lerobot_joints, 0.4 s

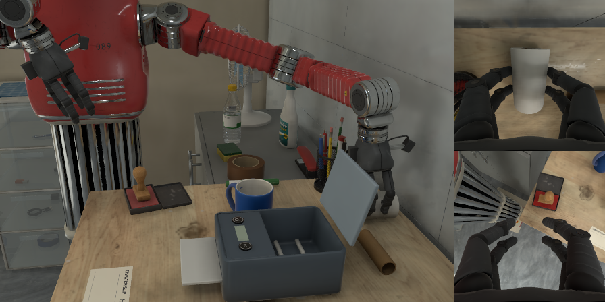R joints 93 25 -78 114 106 -83 62, 356 28 226, -17 31 -94, 88 47 0, 44, tips 18 -30 147, 18 30 147, -18 30 146, -18 -31 146. L joints 55 63 -45 60 -114 91 -11, 506 649 40, 0 9 -100, 100 -3 0, 51, tips 18 34 146, 18 -34 146, -18 -34 146, -18 34 146. Torso joints 481. Camera 1278 237 494, -92 12 -38, 13 99 0
{"right_j1.pos": 93.3, "right_j2.pos": 24.9, "right_j3.pos": -77.9, "right_j4.pos": 114.0, "right_j5.pos": 106.0, "right_j6.pos": -83.1, "right_j7.pos": 62.3, "right_grip.pos": 35, "right_thumb_x.pos": 18.4, "right_thumb_y.pos": -30.2, "right_thumb_z.pos": 146.9, "right_index_x.pos": 18.4, "right_index_y.pos": 29.6, "right_index_z.pos": 146.5, "right_middle_x.pos": -18.4, "right_middle_y.pos": 30.0, "right_middle_z.pos": 146.5, "right_ring_x.pos": -18.4, "right_ring_y.pos": -30.5, "right_ring_z.pos": 146.4, "left_j1.pos": 55.0, "left_j2.pos": 62.7, "left_j3.pos": -44.6, "left_j4.pos": 60.2, "left_j5.pos": -114.5, "left_j6.pos": 90.7, "left_j7.pos": -11.3, "left_grip.pos": 41, "left_thumb_x.pos": 18.4, "left_thumb_y.pos": 33.8, "left_thumb_z.pos": 146.2, "left_index_x.pos": 18.4, "left_index_y.pos": -33.7, "left_index_z.pos": 146.1, "left_middle_x.pos": -18.4, "left_middle_y.pos": -34.3, "left_middle_z.pos": 146.1, "left_ring_x.pos": -18.4, "left_ring_y.pos": 34.5, "left_ring_z.pos": 146.3, "t1.pos": 480.6}

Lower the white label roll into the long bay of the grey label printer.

{"right_j1.pos": 93.3, "right_j2.pos": 25.1, "right_j3.pos": -77.8, "right_j4.pos": 114.1, "right_j5.pos": 106.0, "right_j6.pos": -83.0, "right_j7.pos": 62.3, "right_grip.pos": 35, "right_thumb_x.pos": 18.4, "right_thumb_y.pos": -30.4, "right_thumb_z.pos": 146.9, "right_index_x.pos": 18.4, "right_index_y.pos": 30.3, "right_index_z.pos": 146.4, "right_middle_x.pos": -18.4, "right_middle_y.pos": 29.8, "right_middle_z.pos": 146.5, "right_ring_x.pos": -18.4, "right_ring_y.pos": -30.4, "right_ring_z.pos": 146.4, "left_j1.pos": 57.5, "left_j2.pos": 63.9, "left_j3.pos": -44.3, "left_j4.pos": 62.6, "left_j5.pos": -114.3, "left_j6.pos": 94.4, "left_j7.pos": -10.8, "left_grip.pos": 29, "left_thumb_x.pos": 18.4, "left_thumb_y.pos": 10.9, "left_thumb_z.pos": 139.6, "left_index_x.pos": 18.4, "left_index_y.pos": -1.2, "left_index_z.pos": 135.2, "left_middle_x.pos": -18.4, "left_middle_y.pos": -0.9, "left_middle_z.pos": 135.6, "left_ring_x.pos": -18.4, "left_ring_y.pos": 0.4, "left_ring_z.pos": 135.6, "t1.pos": 480.6}
